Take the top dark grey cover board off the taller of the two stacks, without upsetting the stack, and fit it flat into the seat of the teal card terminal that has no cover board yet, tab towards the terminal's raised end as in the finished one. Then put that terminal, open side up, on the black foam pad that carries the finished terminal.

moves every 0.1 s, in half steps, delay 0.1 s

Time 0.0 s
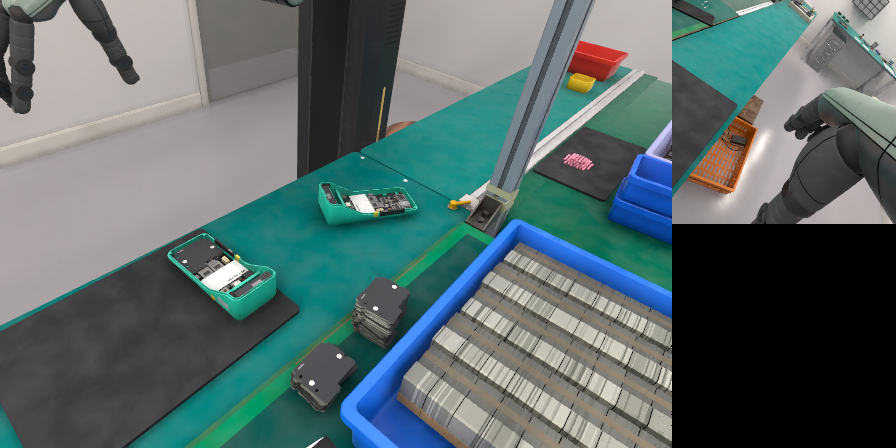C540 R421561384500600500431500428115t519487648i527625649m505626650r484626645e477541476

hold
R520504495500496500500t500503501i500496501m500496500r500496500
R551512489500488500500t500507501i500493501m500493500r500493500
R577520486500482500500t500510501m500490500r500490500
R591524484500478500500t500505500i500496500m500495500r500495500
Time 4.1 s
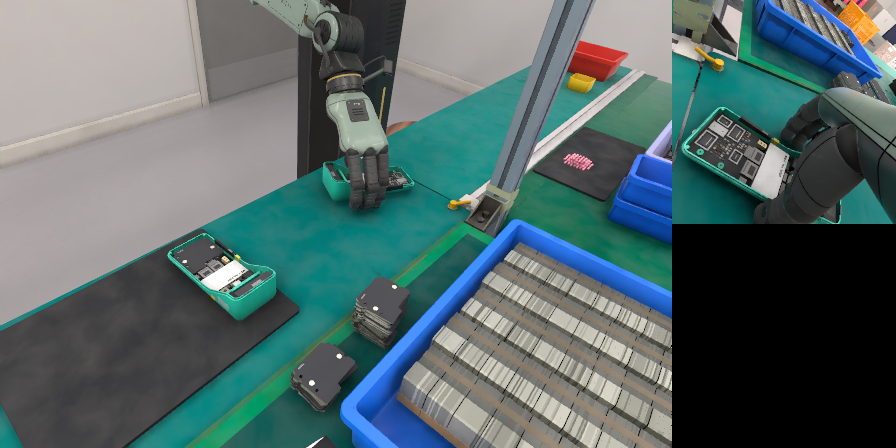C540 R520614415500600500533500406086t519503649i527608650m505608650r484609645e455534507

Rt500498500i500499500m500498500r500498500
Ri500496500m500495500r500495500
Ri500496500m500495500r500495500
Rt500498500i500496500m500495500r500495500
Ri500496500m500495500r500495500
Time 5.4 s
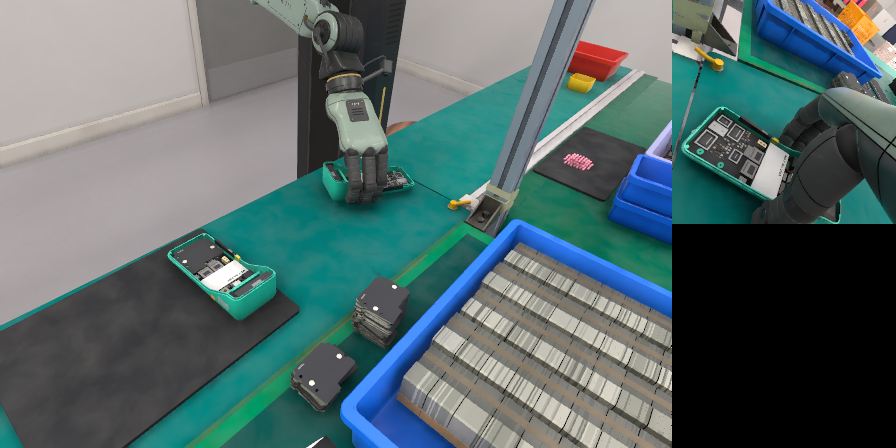C540 R520614415500600500533500406073t520499649i527592650m505591650r484592645e455534507

Rt500499500i500495500m499500500r500495500
Rt500499500i500494500m500502500r500495500
Rt500499500i500494500m500502500r500495500
Rt500499500i500494500r500495500
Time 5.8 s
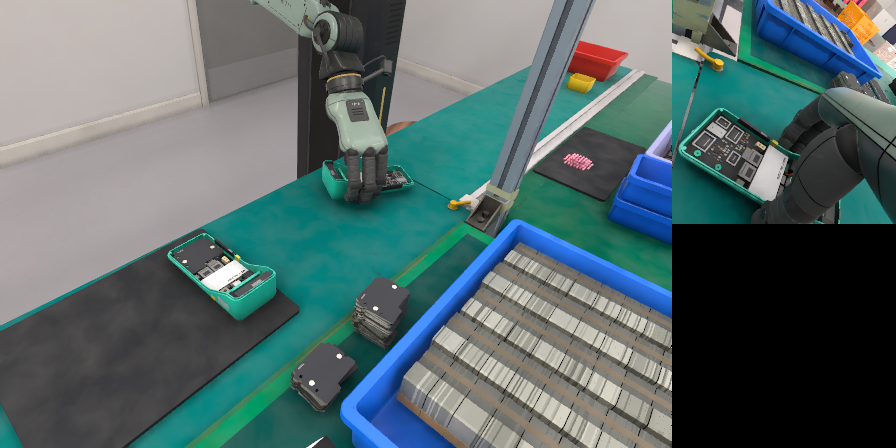C540 R520614415500600500533500406071t519497649i527586650m505590650r484585645e455534507

Ri500499500m500499500r500497500
Rt500511501i500495498m500496499
Rt501523501i500490497m500494498r500497499
Rt501531501i500485496m500492498r500496499
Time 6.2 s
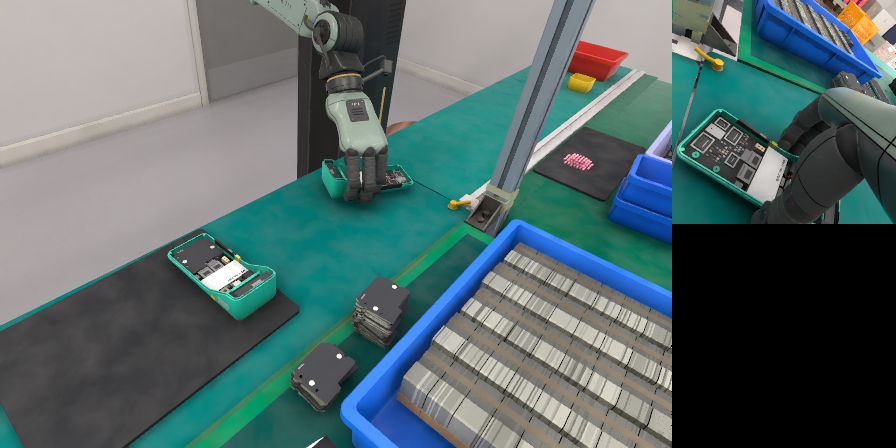C540 R520614415500600500533500406068t519498649i527583650m505588649r484583646e455534507

Rt501528501m500495499
Rt500528500i500482496m500495500r500495499
Rm500496499
hold
Rr500494498
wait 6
Rt499528500r501495499
hold
hold
R500496500
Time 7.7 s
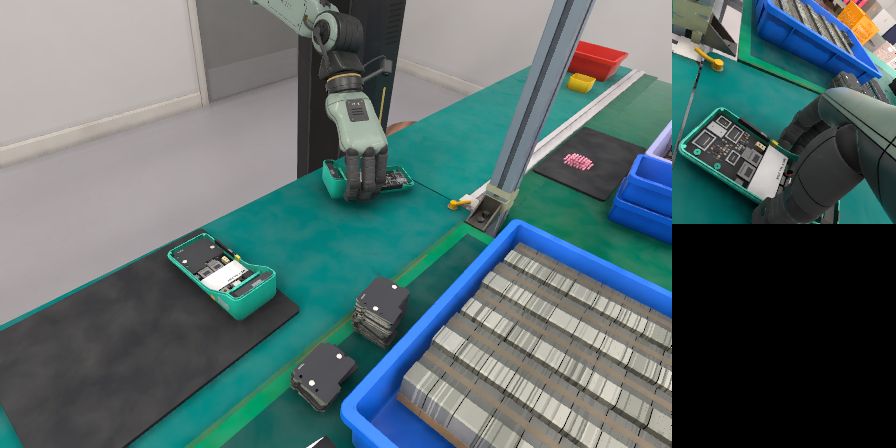C540 R520614415500600500533500406064t520501649i527584650m505584649r484583646e455534507

R500488500
R500470500
R500458500
R500470500
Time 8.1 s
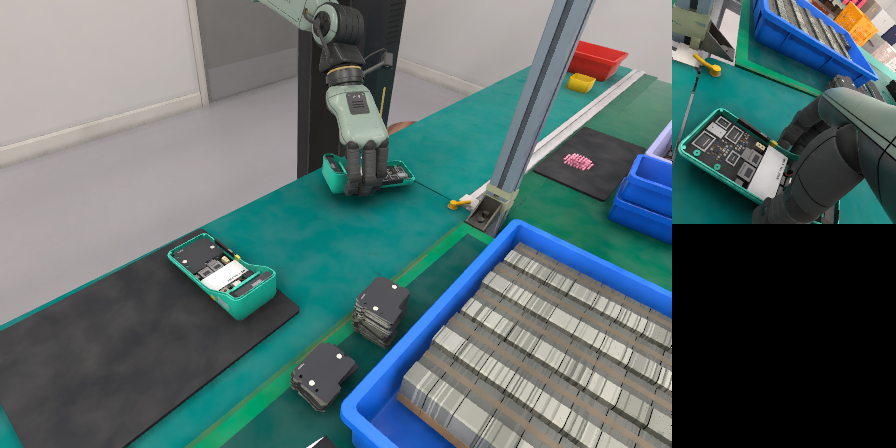C540 R520610415500600500533500406064t520501649i527584650m505584649r484583646e454533508

hold
hold
Rt498527500
R502498498500498500500
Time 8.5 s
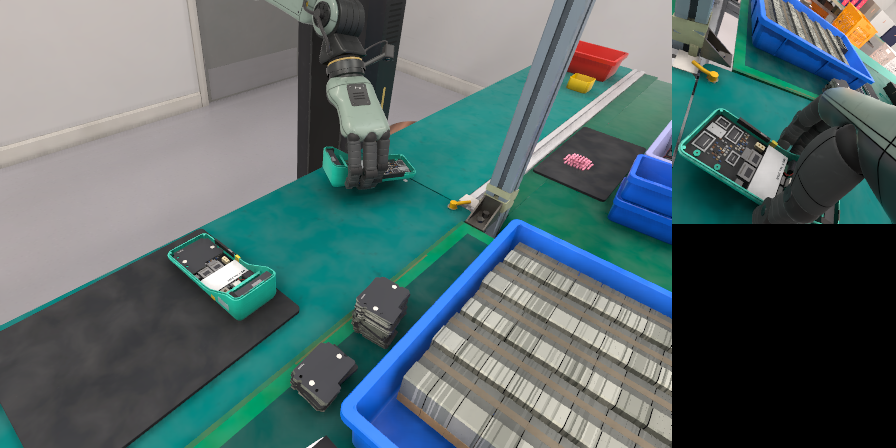C540 R520607415500600500533500406064t520501649i527584650m505584649r484583646e454533508

R501498494500490500500
R501498490500480500500
R502500486502472500500
R502500484502470500500
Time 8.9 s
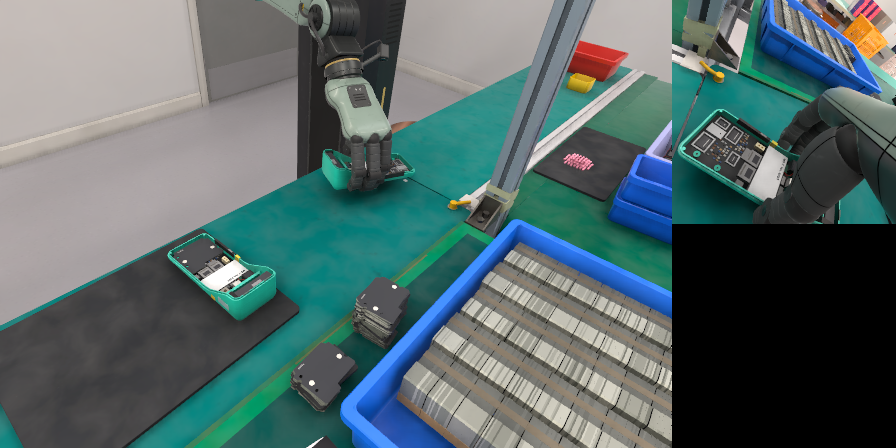C540 R520607413500600500543500410064t519501649i527583650m505584649r484583646e457533509

R502498482500468500500
R502498482500466500500
R504498481500464500500
R504500481500460500500
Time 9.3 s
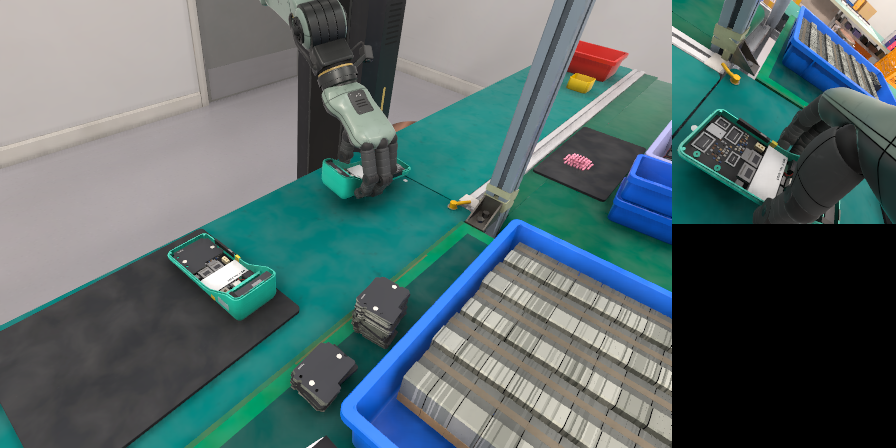C540 R521607409500600500565500424064t519501649i527583650m505584649r484583646e465535508

R503500479500456500500
R503498477500452500500
R503498477500450500500
R503498479502450500500
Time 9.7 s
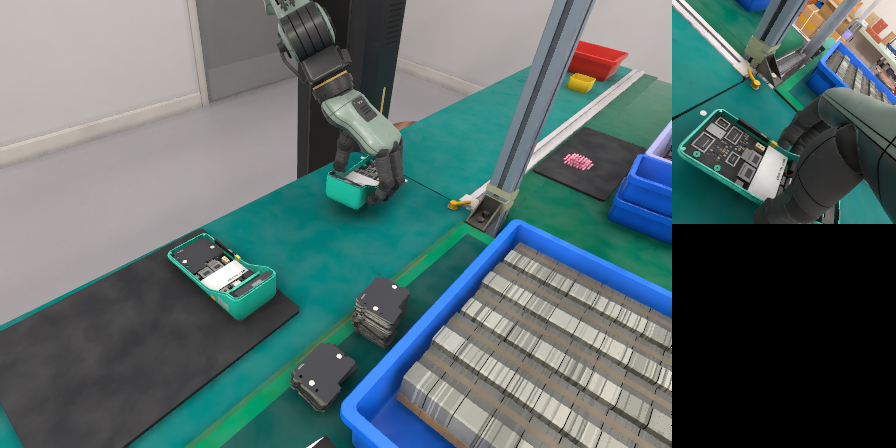C540 R522607404500600500587500451064t519501649i527583650m505584649r484583646e473538500

R504498481502450500500t500527500
R504500481500450500500
R504504483500452500500
R504508485502452502500
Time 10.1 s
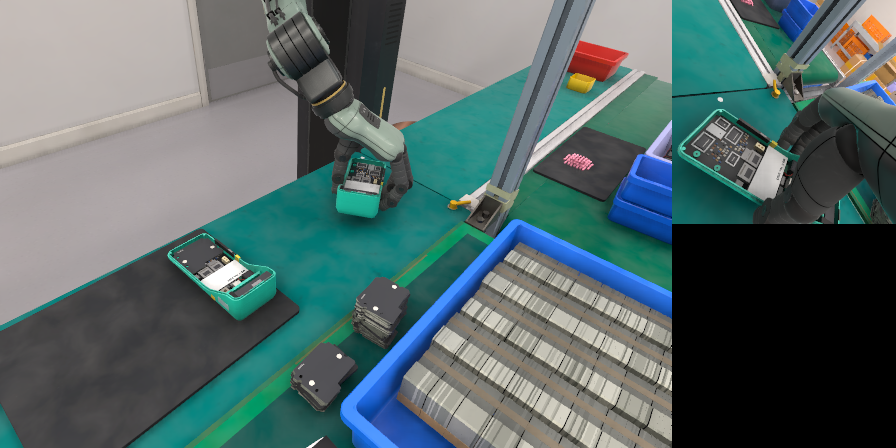C540 R523607400501600499599499488064t519501649i527583650m505584649r484583646e477541485

R505512491502452502500
R504514498502454502500
R504512501500464500500
R502510502500478500500
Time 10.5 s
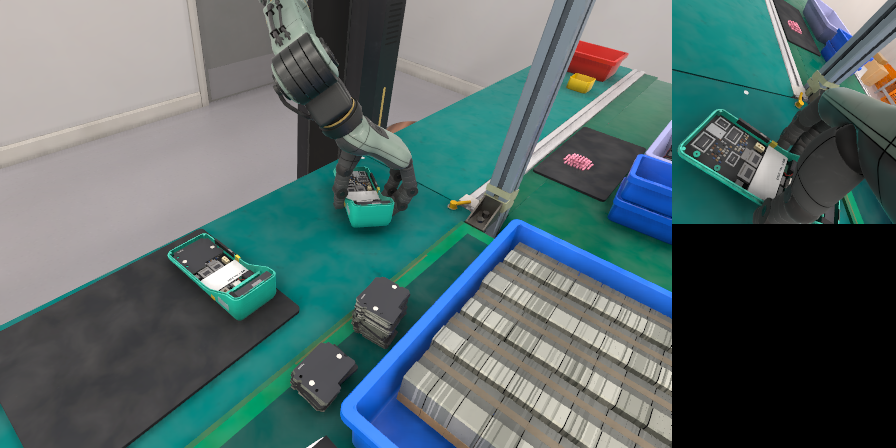C540 R524610399500600500597500523064t519501649i527583650m505584649r484583646e479541471

R500512502
R500514500500498500500
R500512500
R500506500
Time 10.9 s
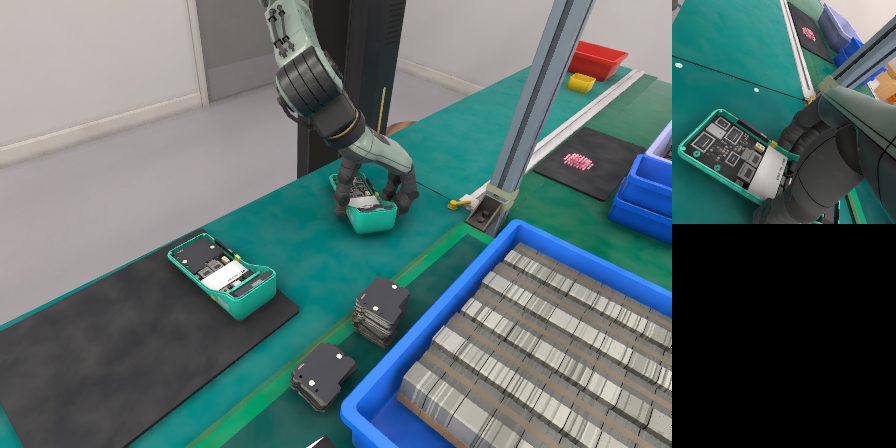C540 R524613399500600500595500530064t519501649i527583650m505584649r484583646e480540468

hold
hold
R500502500t501523500i499485496r500495499
R500502500t500510501i500494499m500499500r500498500
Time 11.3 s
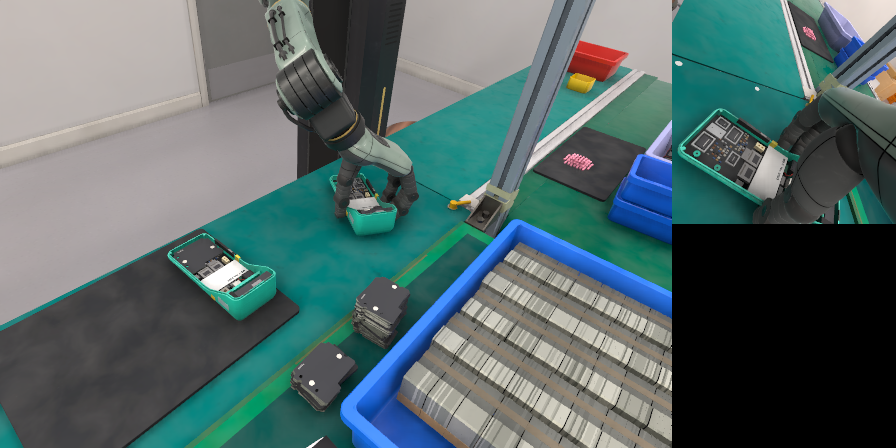C540 R524614399500600500595500530064t519501649i527583650m505584649r484583646e480540467

Rt500500501i500501500m500501500r500501500
Rt500499500
Ri500501500m500501500r500501500
Ri500501500m500501500r500501500
Rt500499500i500502500m500503500r500503500
Rt500495500i500507500m500508500r500507500
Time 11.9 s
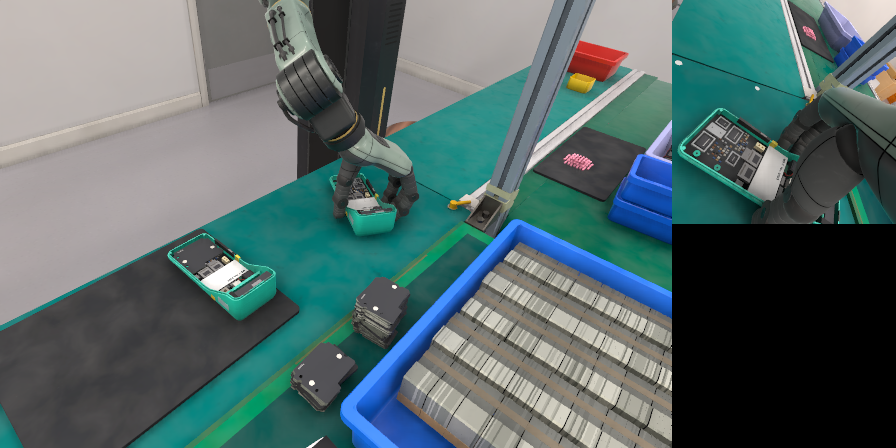C540 R524614399500600500595500530069t519498649i527586650m505586649r484585646e480540467

Rt500489498i500515499m500514500r500512500
Ri500523499m500519501r500514500
Ri500522499m500521501r500517500
Ri500515500m500516500r500518500
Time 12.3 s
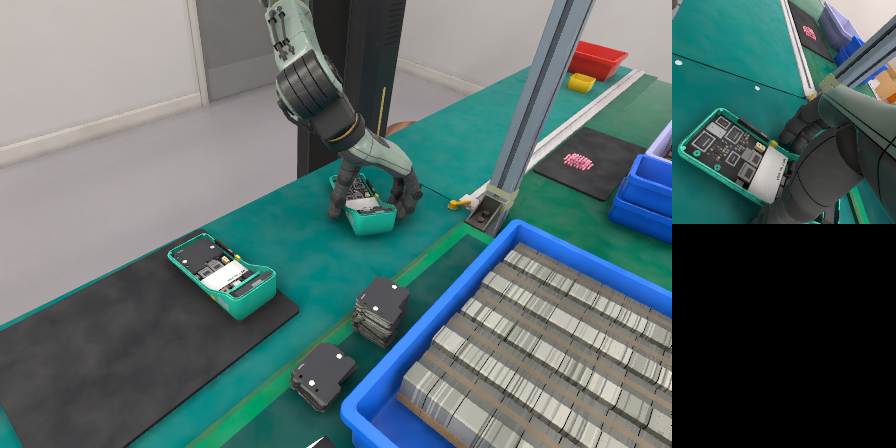C540 R524614399500600500595500530098t519488647i527606650m505605650r484600646e480540467

Ri500508500m500509500r500515499
hold
R500498500
R496476499
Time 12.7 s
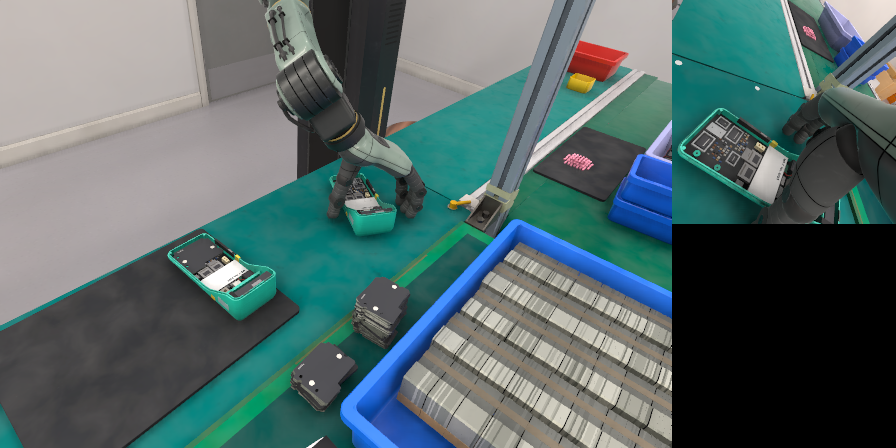C540 R524614399500600500595500530111t519487647i527618650m505617650r484617645e480540467

R492448499
R494426499
R498416500
R500440500t500501501
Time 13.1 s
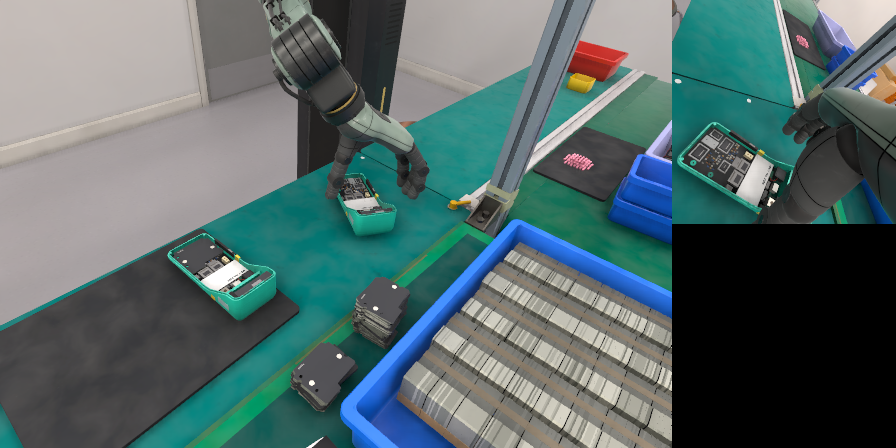C540 R523601399501600499595500530111t519487647i527618650m505617650r484617645e480541469

R500478500
Rt501503501
hold
Rt500502501
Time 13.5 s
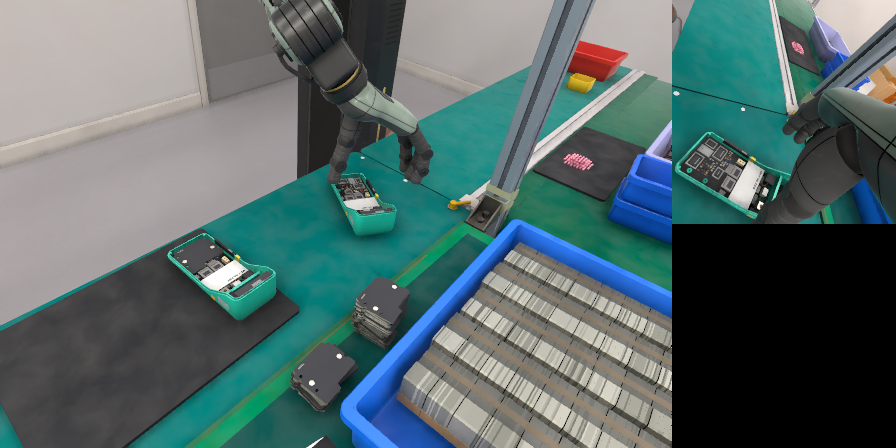C540 R523596399500600500595500530110t519488648i527618650m505617650r484617645e480541469

Ri499500500m500496499
Rt499500500i497503500m500477493r500483500
Rt500498499i494506499m501449474r500454487
Rt500497499i494505499m502447454r502438458
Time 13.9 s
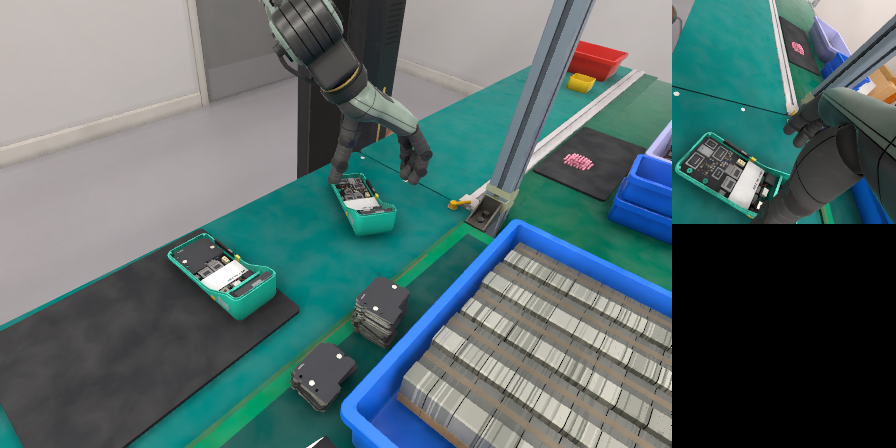C540 R523596399500600500595500530101t519490648i525620650m505599645r484606645e480541469

Ri496504499m503465454r503453443
Rr503480456
Ri499500500
Rm500499493r500499492
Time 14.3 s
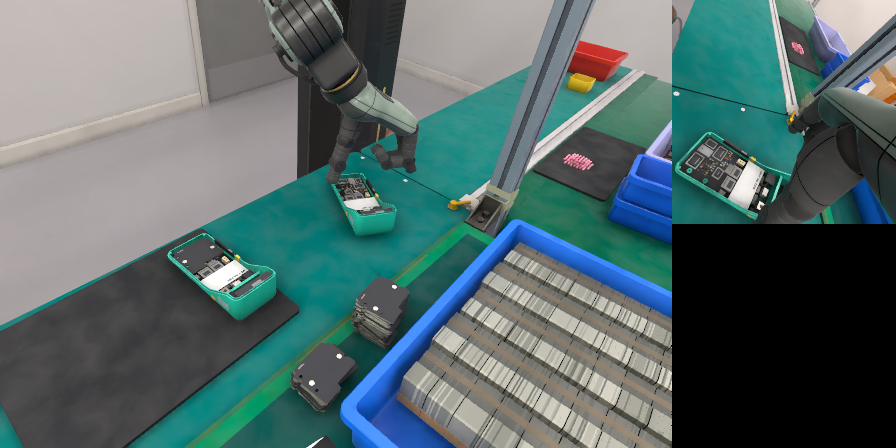C540 R523596399500600500595500530083t519487647i520626648m508553595r487548586e480541469

R500500498t500505501r500501495
R497490476500508500500t500509501i500496501
R494478450502520500500t500511501i500493502
R492472424502532498500t500511500i500491501
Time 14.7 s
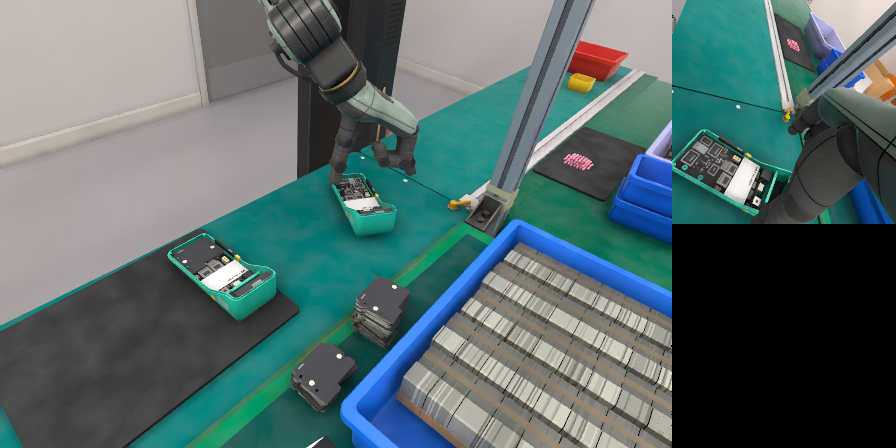C540 R522595395500600500597500525073t519495649i520622649m508552589r487549580e480540468

R490474406499542496500t500510500i500490500
R489480399499548494500t500510500i500490500
R487488397499550494500t500509498i500490500
R487494395498552496500t501510491i500490497
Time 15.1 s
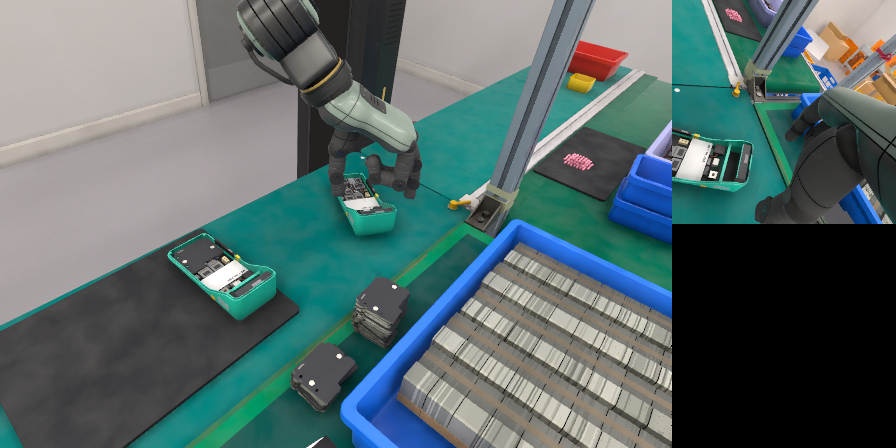C540 R520590374504600501600496493054t519508649i520609650m508552589r487549580e480539458

R489496395496552497500t502511483i500489491
R489506401496546497500i501490486
R490522408496536497500i500496492
R493532426496522499500t500501498i501497492
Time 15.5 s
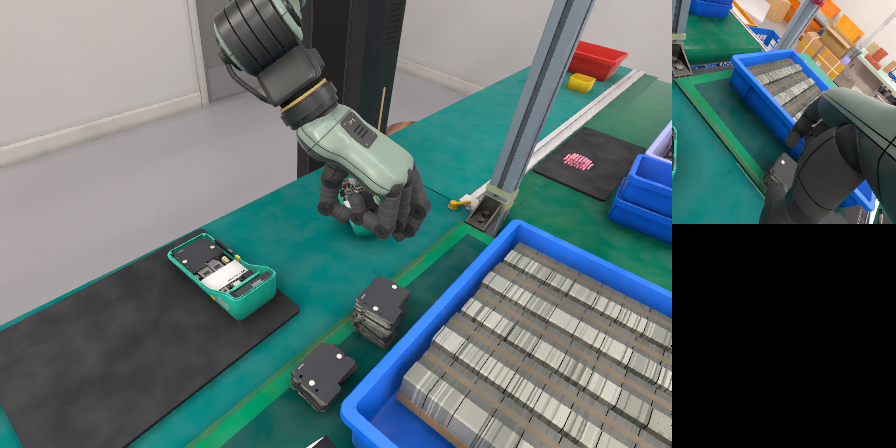C540 R518590354507600499592493461034t521520633i520595641m508552589r487549580e480537448

R495534446t499501499
R496524470
R499510492
hold
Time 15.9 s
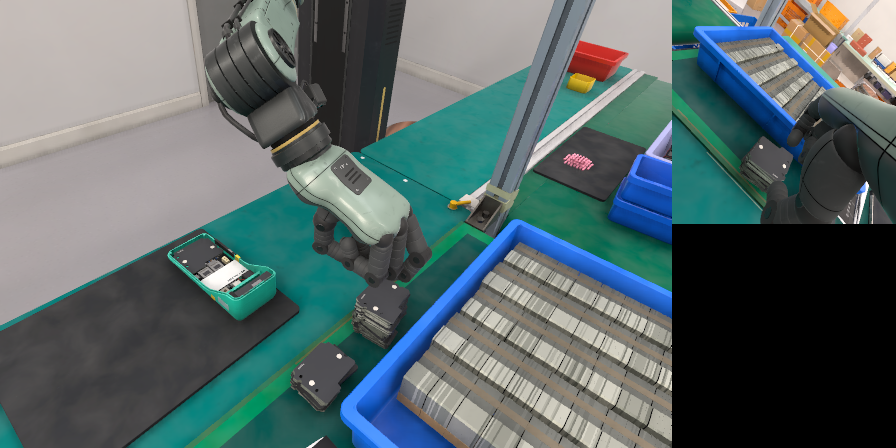C540 R516596341507600497588492452031t521522631i521592633m508552589r487549580e480533439

Rt501499500
R500502500
R502514498
R504528498
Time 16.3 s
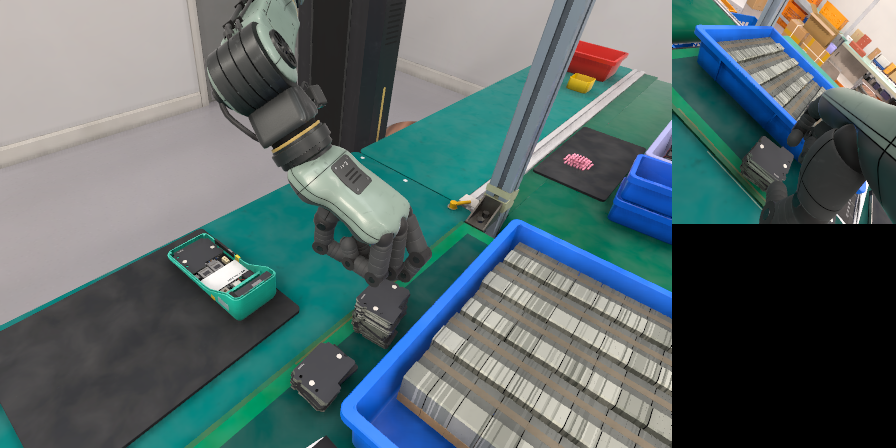C540 R516597341507600496588492452032t522521631i521592633m508552589r487549580e480534439

R506532497
R508532497
R506526497
R502518498
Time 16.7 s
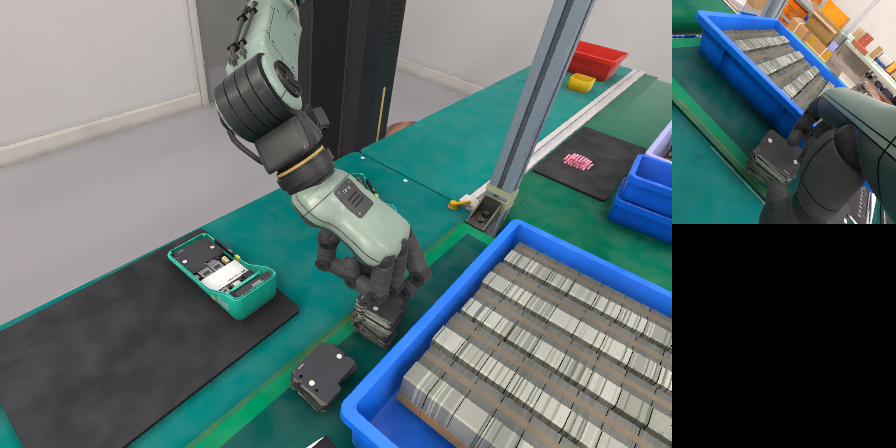C540 R518604341507600496588492452032t522521631i521592633m508552589r487549580e480533437

R498510500
hold
hold
hold
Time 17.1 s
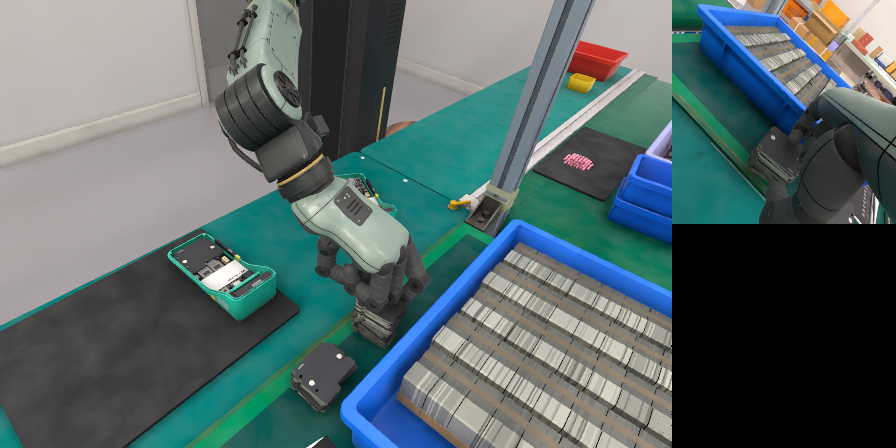C540 R518606341507600496588492452032t522521631i521592633m508552589r487549580e480532436

hold
hold
R500502500
hold
hold
Ri500499501
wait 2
R500504502
hold
R493504505
R487504510
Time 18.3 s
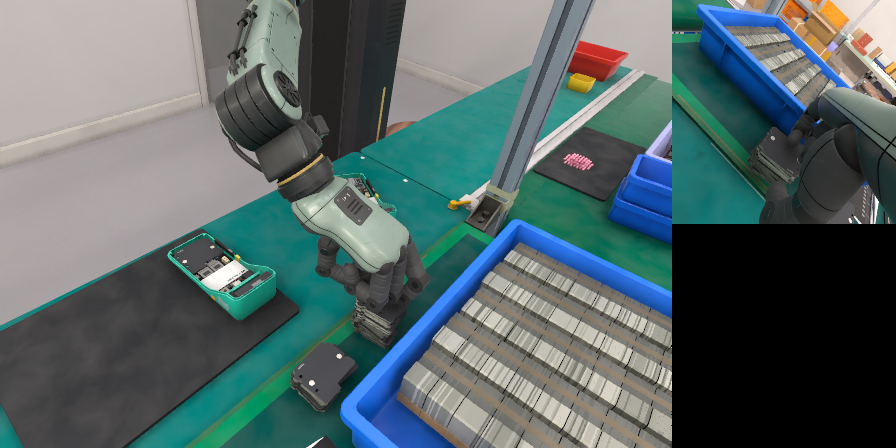C540 R518606341507600496588492452031t522521631i521591633m508552589r487549580e480532437

R483504512
R483504512i500501500
R483504510
R483502510
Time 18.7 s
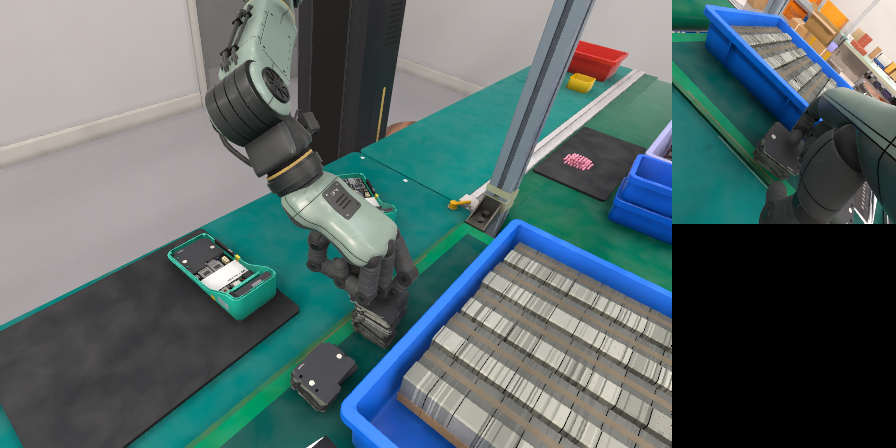C540 R515606343507600496588491452032t522521631i521591633m508552589r487549580e479534439

R491496505
R498488502
R512486497i500499500
R523490493
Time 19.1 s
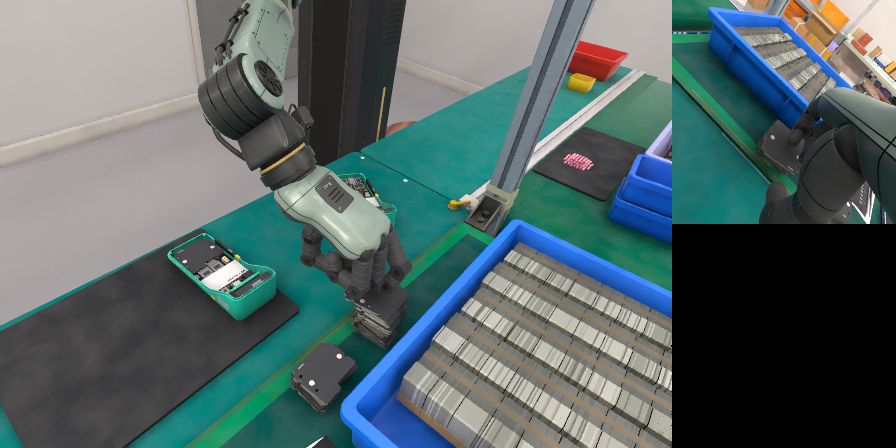C540 R513604344507600496587492452032t522521631i521592633m508552589r487549580e479534441

R529494492
R527496493
R516498496
hold
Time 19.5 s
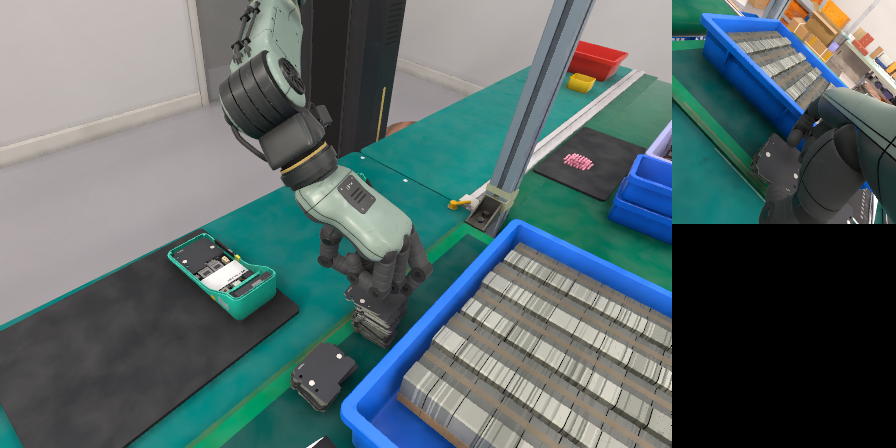C540 R518603342507600496588492452032t522521631i521591633m508552589r487549580e480534439

hold
R502506498500494500500
R504514498502490502500
R502516498502492502500
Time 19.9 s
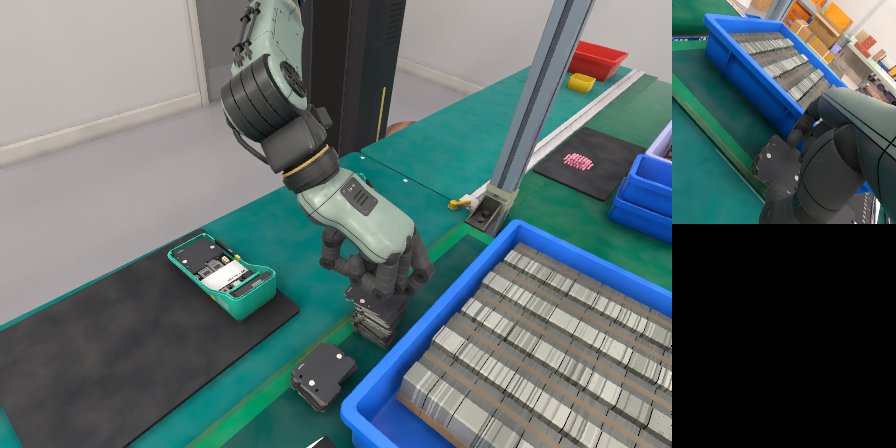C540 R519604342507600496588492454032t522521631i521591633m508552589r487549580e481533438

R500514498
hold
hold
Ri500501501
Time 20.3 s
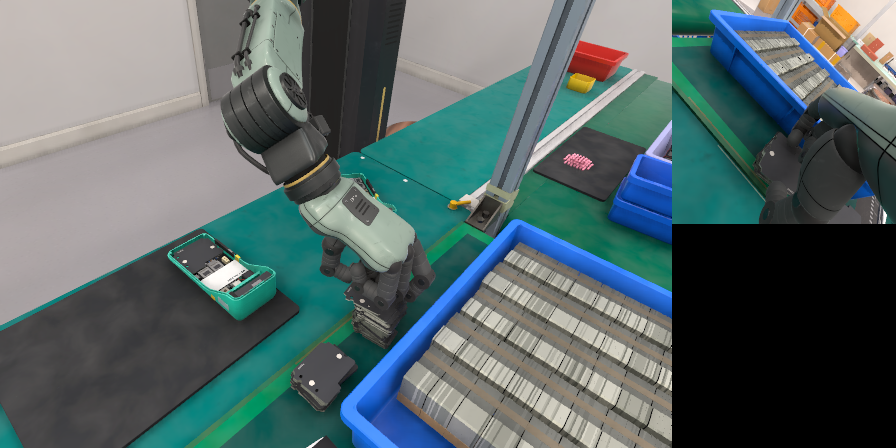C540 R519606342506600497590493457031t522521631i521591632m508552589r487549580e481532435

R500504500
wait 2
R500506502
R500508500t500502497i500499498
Rt501505498i501495498
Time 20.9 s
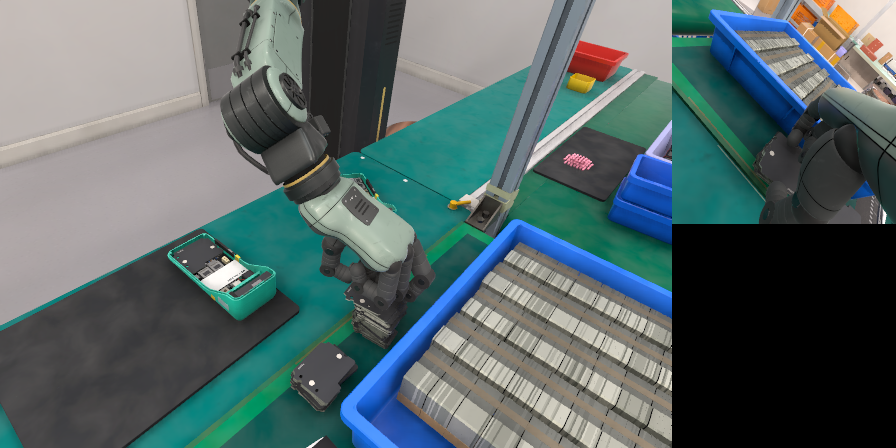C540 R519606342507600497590493457031t522521631i522591632m508552589r487549580e481532435

Rt501505498
R498504502i500495500
Rt499500501i500498500m500500499r500500499
Rt499501501i500498499m500500497r500500496
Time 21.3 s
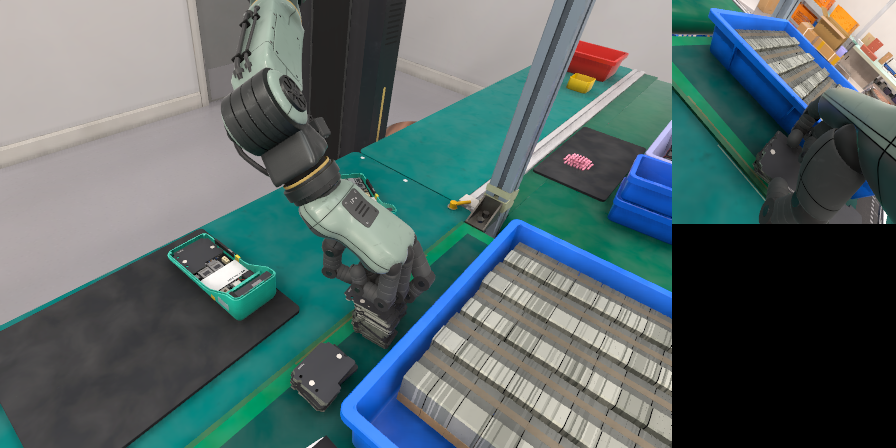C540 R520607342507600497590493457027t522524629i522589630m508552589r487549580e481532435

Rm500500496
R500506500t500503499i500496500m500500496r500500496
Rm500500496r500500497
hold
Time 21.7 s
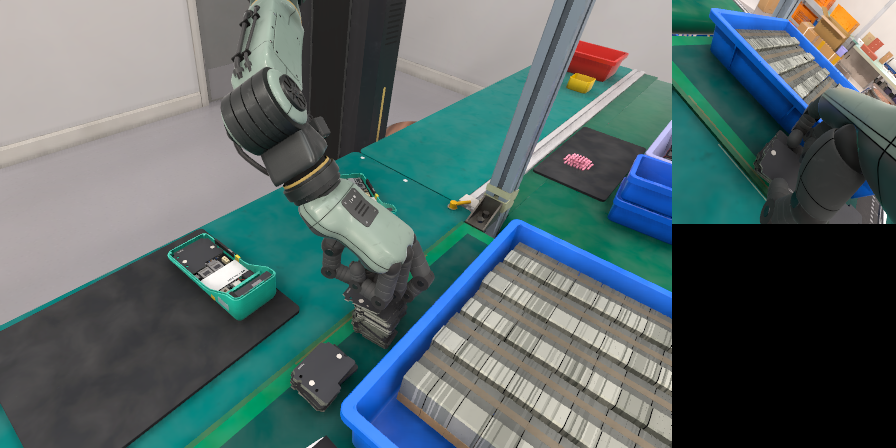C540 R519607342506600497590493457027t522524629i522588630m508552585r487549576e481532435

R500506502500500500500m500500497r500501498
hold
hold
hold
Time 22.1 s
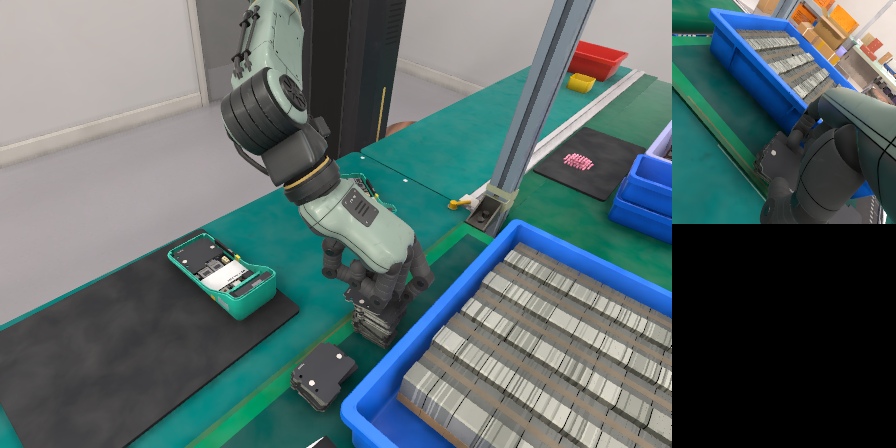C540 R519607342507600497590493457026t522525629i522588630m508553581r487550573e481532435

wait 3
R498506502500500500500
hold
hold
R500506502500500498500
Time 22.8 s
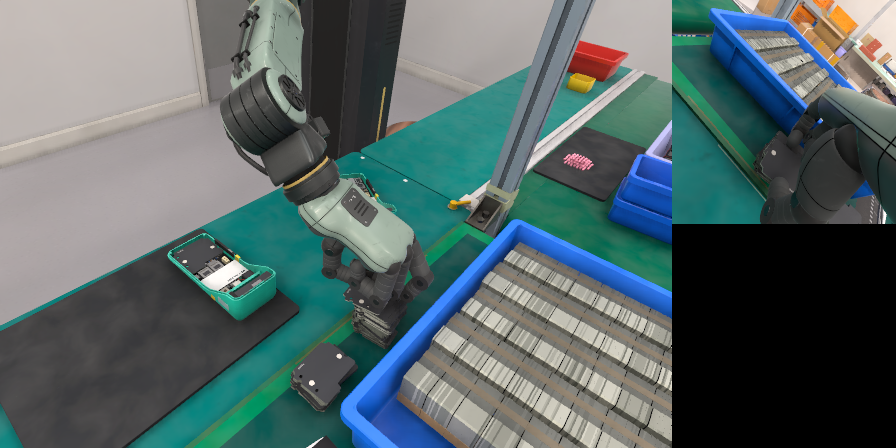C540 R519607342507600497590492457026t522525629i522588631m508552581r487550573e481532435

hold
hold
R500506502500500498500
hold
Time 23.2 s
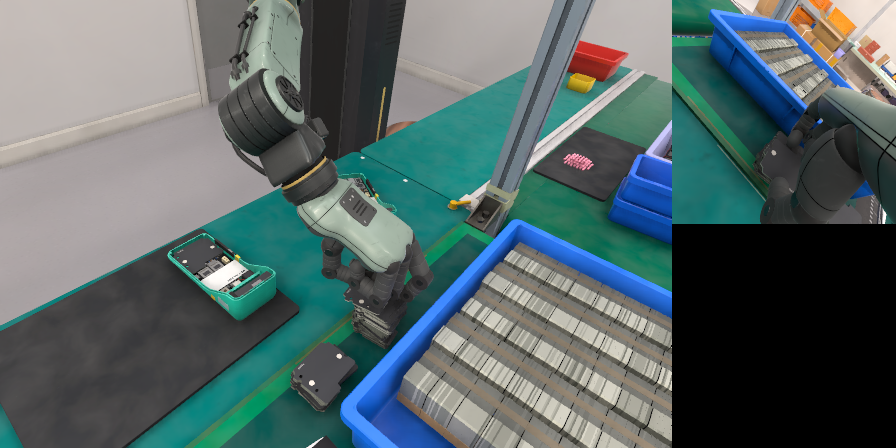C540 R519607342508600496590491457026t522525629i522588631m508552581r487550573e481532435

R498508502
hold
hold
hold
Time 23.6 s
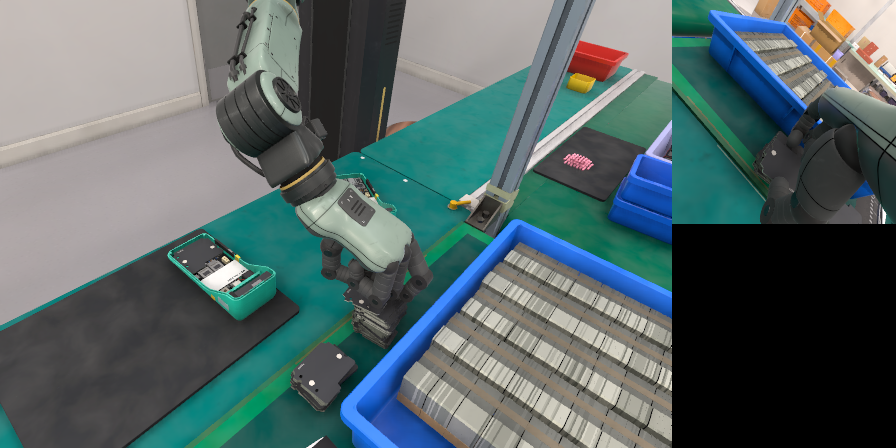C540 R519607342509600496590490457026t522525628i522588631m508552581r487550573e480532436

R500506502
hold
hold
hold
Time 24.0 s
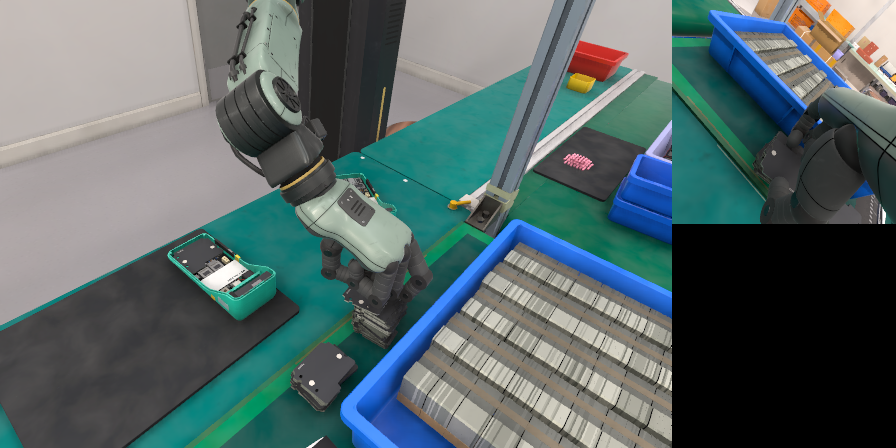C540 R519607342509600496590490457026t522525629i522588631m508552581r487550573e480532436

hold
hold
hold
hold
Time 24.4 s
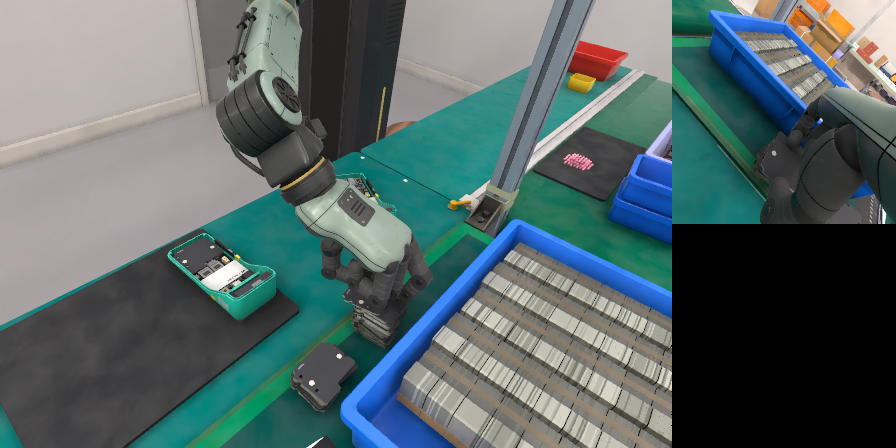C540 R519607342509600496590490457026t522525629i522588631m508552581r487550573e480532436

hold
hold
hold
hold
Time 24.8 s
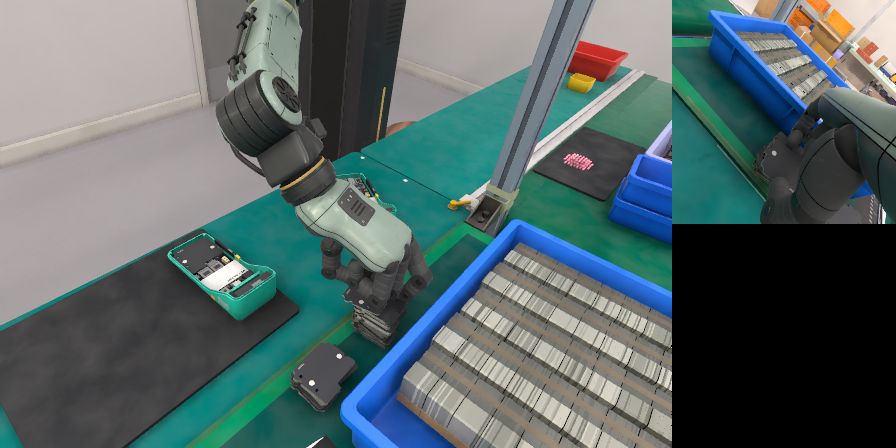C540 R519607342509600496590490457026t522525629i522588631m508552581r487550573e480532436

hold
R500504502
R500502502
R500500502
